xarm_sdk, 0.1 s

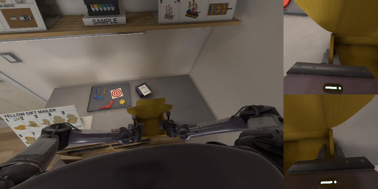R 368 -221 839, 56 -5 -82, -5 -100 2, 30. L 378 -5 839, 58 -3 -82, -6 -100 -1, 9. Base. Head -9 54. Camera 126 -12 1590, 57 -9 -82, -15 -99 0
right.set_servo_cartesian([368.1, -220.7, 839.0, 178.8, -34.4, -2.4])
right.set_gripper_position(229)
left.set_servo_cartesian([378.1, -4.8, 839.4, -179.5, -35.3, -3.6])
left.set_gripper_position(71)
base.move(0.0, 0.0, 0.0)
head.move(-8.6, 54.4)

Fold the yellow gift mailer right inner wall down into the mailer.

right.set_servo_cartesian([367.8, -222.6, 840.1, 180.0, -34.9, -3.1])
left.set_servo_cartesian([378.6, -4.4, 839.0, -179.3, -35.5, -3.6])
left.set_gripper_position(49)
